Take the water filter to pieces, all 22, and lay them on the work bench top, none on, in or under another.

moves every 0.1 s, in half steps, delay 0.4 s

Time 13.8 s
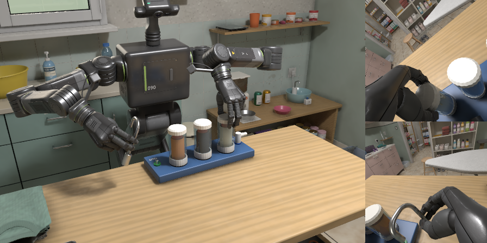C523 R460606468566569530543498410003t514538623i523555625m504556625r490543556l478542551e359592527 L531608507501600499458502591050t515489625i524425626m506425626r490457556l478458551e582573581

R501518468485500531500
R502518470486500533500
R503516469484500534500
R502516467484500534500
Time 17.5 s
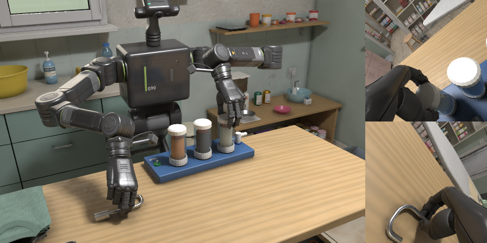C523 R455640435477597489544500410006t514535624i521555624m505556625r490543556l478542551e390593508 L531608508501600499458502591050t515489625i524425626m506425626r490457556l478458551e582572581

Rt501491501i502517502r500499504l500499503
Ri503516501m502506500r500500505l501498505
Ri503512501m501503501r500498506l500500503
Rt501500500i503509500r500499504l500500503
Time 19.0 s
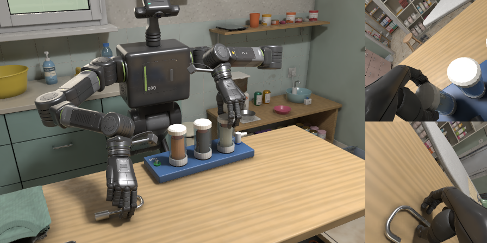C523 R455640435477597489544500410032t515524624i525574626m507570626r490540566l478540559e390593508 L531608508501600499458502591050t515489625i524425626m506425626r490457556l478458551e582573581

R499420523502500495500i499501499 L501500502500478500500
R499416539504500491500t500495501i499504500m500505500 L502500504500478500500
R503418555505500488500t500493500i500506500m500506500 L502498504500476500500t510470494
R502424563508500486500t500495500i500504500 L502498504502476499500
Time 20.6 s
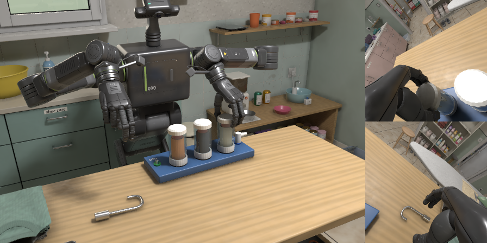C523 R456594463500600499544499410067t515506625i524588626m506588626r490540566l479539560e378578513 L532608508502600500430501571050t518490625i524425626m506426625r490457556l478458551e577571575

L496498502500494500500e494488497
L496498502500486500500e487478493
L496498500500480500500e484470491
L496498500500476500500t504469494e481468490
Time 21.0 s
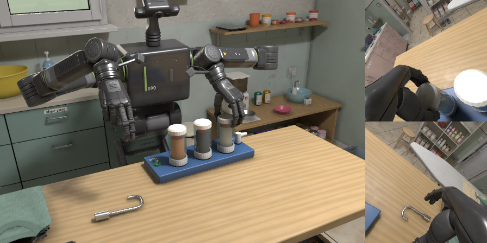C523 R456594464501600500544500410090t515494625i524599626m507599626r490540566l479539560e378577513 L532608507502600500430501571050t517490625i524425626m505426625r490457556l478458551e577571575

L496496500500474500500e478464489
L496496500498474501500e475462488
L496496500498472501500e475464488
L495494498500472500500e473464488
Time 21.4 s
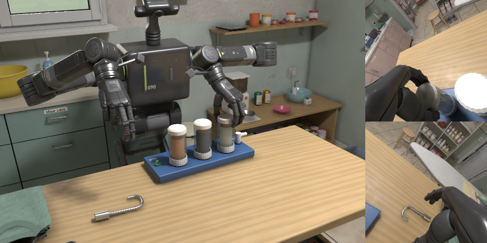C523 R456594464501600500544500410090t515494625i524599626m507599626r490540566l479539560e378577513 L532608507502600500423501564049t517490625i524425626m505426625r490457556l478458551e575568574

L495494498500474500500e471464488
Re502500499 L495494498498476501500e472466490
L496494500498478501500e476470493
L493492499498482501500
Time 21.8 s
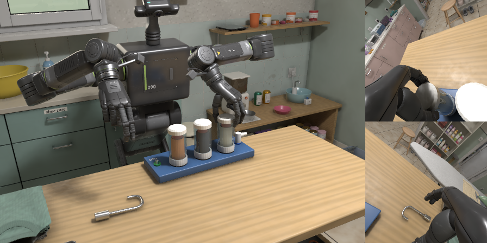C523 R456594463500600500544500410090t515494625i524599626m507599626r490540566l479539560e378577513 L532608507502600500412502548049t516490624i524425626m505426625r490457556l478458551e571561572

L493492499500490500500
L493492499498496501500
hold
hold
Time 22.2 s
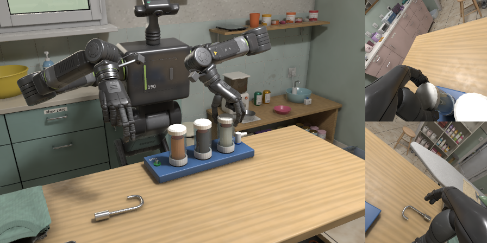C523 R456594464500600500544500410090t515494625i524599626m507599626r490540566l479539560e378577513 L532608507502600501406502533049t516490624i523425626m505426626r490457556l478458551e566554571

L495492498498494501500t504470494i498517496
L495494498498488501500e484486495
L495494498498482501500e477476495
L495494498500478500500e471472493
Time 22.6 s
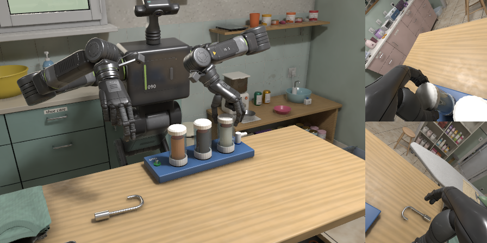C523 R456594463500600500544500410090t515494625i524599626m507599626r490540566l479539560e378576513 L532608507502600501405502530049t516489624i524424626m505425626r490457556l478458551e565553570

L496492497500474500500e468472492
L496494497498474501500
L496494497498474501500
L496494497498476501500e476490490
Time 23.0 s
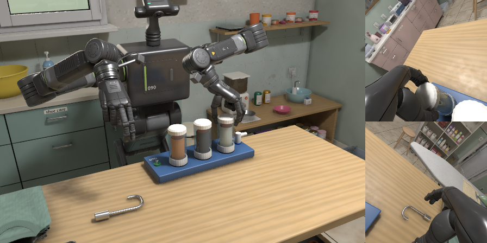C523 R456594464500600500544500410090t515494625i524599626m507599626r490540566l479539560e378577513 L532608507502600501402502520049t515489624i523424626m505425626r490457556l478458551e563551570

L495494496498478501500e474482494
L496494497498484501500
L496494497498490501500
hold
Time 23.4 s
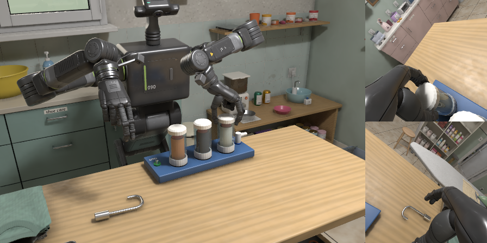C523 R456594464501600500543500410090t515494625i524599626m507599626r490540566l479539560e378577513 L532608507502600502400502502049t514489624i523424626m505425626r490457556l478458551e558549568

hold
L497494499498496501500
L498494501498488501500e489494497
L499494503498482501500e483486498
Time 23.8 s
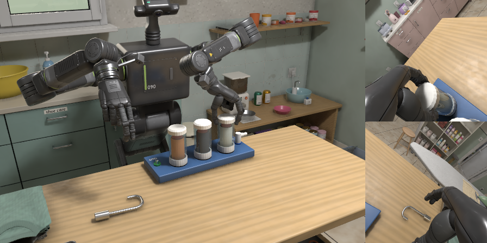C523 R456594463501600500544500410090t515494625i524599626m507599626r490540566l479539560e378577513 L532608507502600502400502492049t514489624i523424626m505425626r490457556l478458551e554547567

L499496503498480501500e478482498
L499496503498478501500
L499494503498476501500t503470494
L500494500501474502500
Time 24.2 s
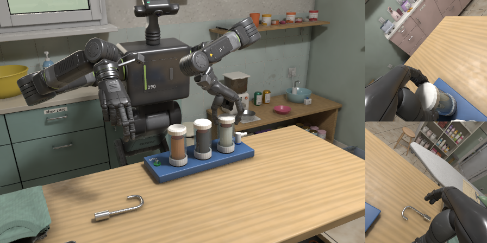C523 R456594463501600500544500410090t515494625i524599626m507599626r490540566l479539560e378576513 L532608507502600502401502486049t515489624i523424626m505425626r490457556l478458551e554546566

L500494500501474502500
L500496500498476501500e478494494
L498496501497476499500e473486496
L498494501498476501500
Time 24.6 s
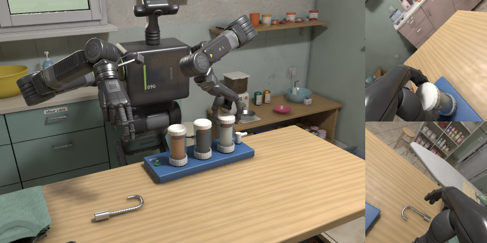C523 R456594463501600500543500410090t515494625i524599626m507599626r490540566l479539560e378576513 L532608508502600501404502471049t516489624i523424626m505425626r490457556l478458551e551545566

L499494503500478500500
L499494503500480500500t502471494m501515495
L499494503498484501500
hold
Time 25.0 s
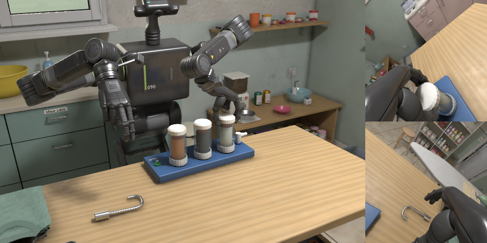C523 R456594463501600500544500410090t515494625i524599626m507599626r490540566l479539560e378577513 L532608508502600502411502455049t515489624i523424626m505425626r490457556l478458551e547544564

hold
hold
hold
L499492503
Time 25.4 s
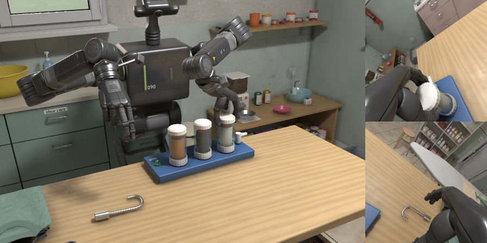C523 R456594463501600500544500410090t515494625i524599626m507599626r490540566l479539560e378577513 L532608508501600502417502444049t515489624i523424626m506425626r490457556l478458551e545545563

L499490503
L500488504
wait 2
L498488505500492500500
L498488505500486500500
L498488505500482500500
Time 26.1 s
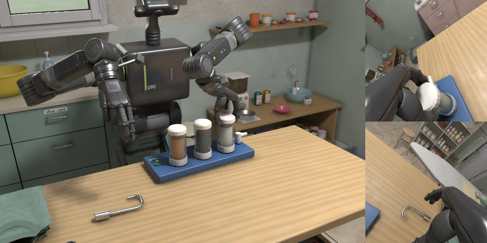C523 R456594463501600500544500410090t515494625i524599626m507599626r490540566l479539560e378577513 L532608508501600502417502444050t515489624i524424626m506425626r490457556l478458551e545545563

L500488504498482501500
L501490506498482501500e487496498
L501490506500482500500
L499490507500482500500
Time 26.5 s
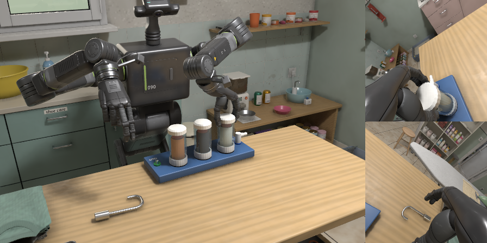C523 R456594463501600500543500410090t515494625i524599626m507599626r490540566l479539560e378577513 L532608508501600502421502439050t516489624i524424626m506425626r490457556l478458551e545546562

L501490506500484500500
L501490506498490501500
hold
hold
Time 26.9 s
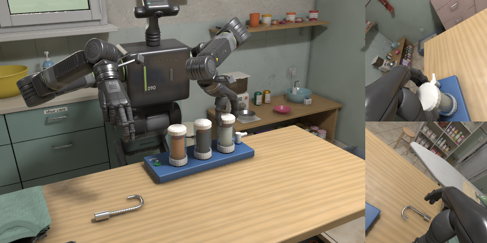C523 R456594463501600500543500410090t515494625i524599626m507599626r490540566l479539560e378577513 L532608508501600503429502429050t516489624i524424626m506425626r490457556l478458551e543546562

L502492504
L502494504t500477497i499513498m500510497
Lt500492499i500504499m500504499
Lt500501500i500499500m500499500
Lt500501500i499498500
Lt500501500i499498500m500498500
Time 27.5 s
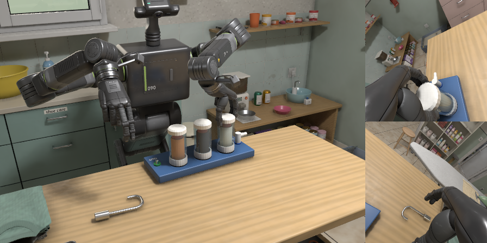C523 R456594463501600500544500410090t515494625i524599626m507599626r490540566l479539560e378577513 L532608508500600502434502425050t516489624i524424626m506425626r490457556l478458551e543547561

Lt500501500i500498500m500498500
L502500504t500504500i500494500m500493500r500501501l500501501
Lt500508500i500489500m500487500r500501502
Lt500509500i500487500m500486500r500502506l501502505
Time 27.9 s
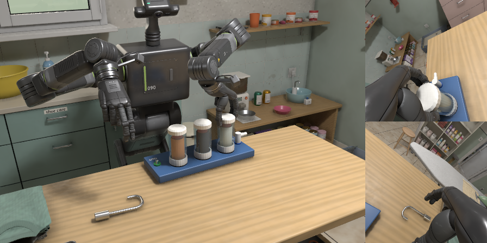C523 R456594463501600500544500410090t515494625i524599626m507599626r490540566l479539560e378577513 L532607509500600502434502425054t516492624i524423626m506424626r490457556l478458551e543547561

Lt499504500r500501504l501501504
Lt499500500m500496499r500503504l501502504
Lr500501505l501502503
Lt500498500
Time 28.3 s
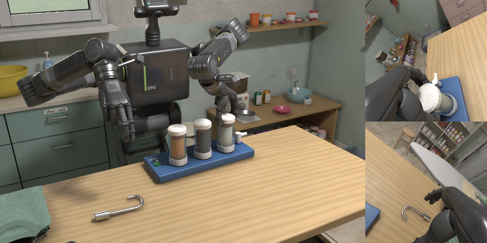C523 R456594463501600500544500410090t515494625i524599626m507599626r490540566l479539560e378577513 L532607509500600502434501425064t516496624i524417626m506417626r490458557l478459551e543547561

L501492502l500500502
L501488502
L499488503r500500501
Ll500499501
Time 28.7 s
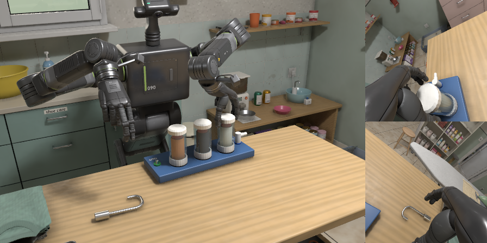C523 R456594463501600500544500410090t515494625i524599626m507599626r490540566l479539560e378577513 L532607509500600502434501425077t515500624i524408626m506408625r490461562l479461556e543547561

hold
L502498504
hold
L502496504500506500500t500499500m500501500
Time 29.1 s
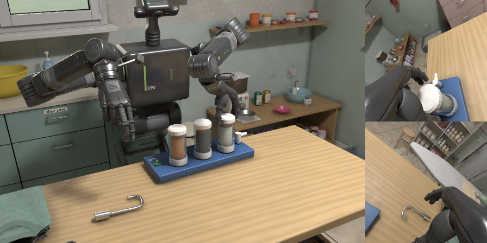C523 R456594463501600500544500410090t515494625i524599626m507599626r490540566l479539560e378577513 L532606508500600502434501425076t515499624i524408626m506408625r490460565l479462558e543546562

L500494504500520500500t500493500i500502500m500504500r500500499
L500492504500534500500t500498500i500501500m500502500r500499500
L502494504500542500500t500495500i500502500m500503500
L501496502500556500500t500502500m500499500r500500501
L501500502500574500500e522472527
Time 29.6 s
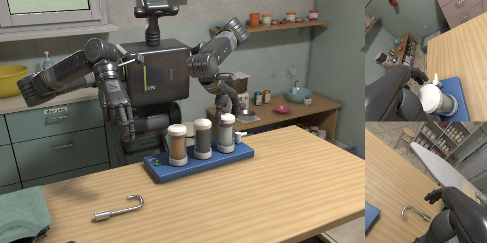C523 R456594463501600500544500410090t515494625i524599626m507599626r490540566l479539560e378577513 L532606509500600502431502427075t515498624i524408626m506408625r490460566l479461559e543546562

L499498503498588501500
L500498504498596501500
L500496504500596500500e552478545
L501498502500594500500
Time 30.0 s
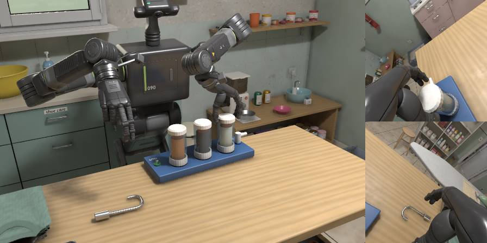C523 R456594463501600500544500410090t515494625i524599626m507599626r490540566l479539560e378577513 L532605508501600502411502455070t515495624i524410626m506411625r490460566l479461559e545543564

L501498502500594500500
L501498502498596501500e570504553
L502498504498596501500
L500498504498596501500
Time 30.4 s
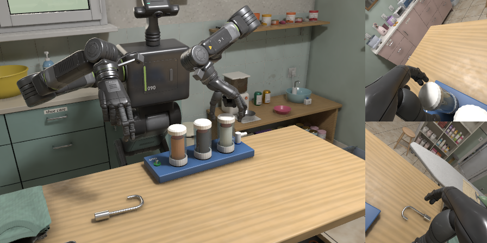C523 R456593463501600500544500410090t515494625i524599626m507599626r490540566l479539560e378577513 L531605509502600501402502519072t515496624i524410626m506410625r490460566l479461559e554537573

L502500504500594500500e570534553
L503498501500594500500
L500498500501594502500
L501498502499594503500e550550537
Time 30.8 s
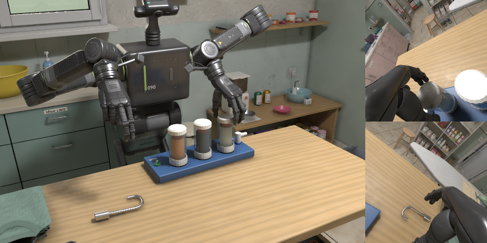C523 R456594463501600500544500410090t515494625i524599626m507599626r490540566l479539560e378577513 L531605509502600500435501576072t515496624i524410626m506410625r490460566l479461559e568538583

L503498501499592503500
L505498502499588503500
L503498501501588502500
L502500504501590502500
